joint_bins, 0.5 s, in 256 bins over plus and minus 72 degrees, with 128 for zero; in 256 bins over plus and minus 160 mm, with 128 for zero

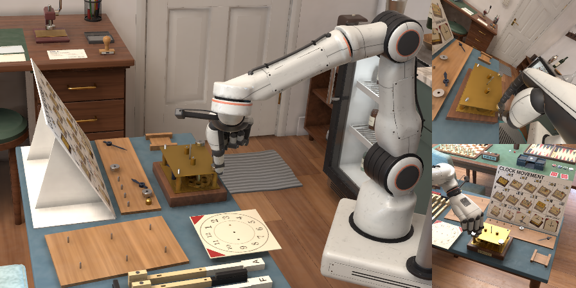R joints -40 5 106 -73 108 87, 481 159 102, 3 -9 -100, 28 -96 9, 5, tips 14 49 175, 23 86 178, 9 64 89, -15 61 80, -31 59 72. Torso joints 345. Base. Camera 71 1614 913, 25 -86 -45, -95 -31 7

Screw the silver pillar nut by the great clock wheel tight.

131 138 116 126 148 133 0 128 128 128 128 128 128 128 128 128 128 128 128 128 128 128 128 128 128 128
